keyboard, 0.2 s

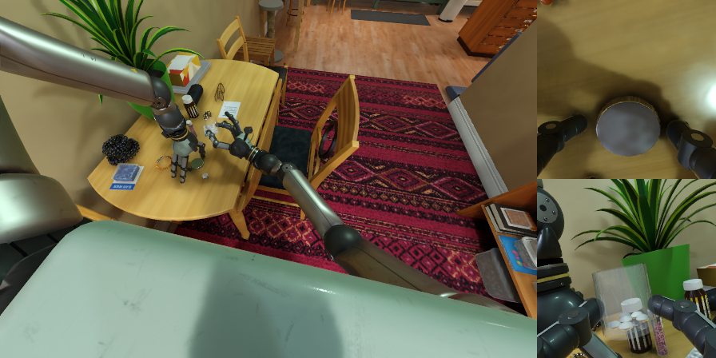R -193 464 488, -84 -30 46, 43 15 89, 34, tips 0 -27 144, 23 77 145, 0 25 146, -23 78 145. L -296 587 434, 0 100 0, 51 0 86, 63, tips 0 42 145, 23 -94 137, 0 -39 147, -23 -94 137. Camera 606, 0 86 51, 100 0 0

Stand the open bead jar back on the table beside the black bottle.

R> x15 L> a1 r1 x2 thumb 0 -2 0 index 0 -4 -3 middle 0 1 0 ring 0 -6 -5
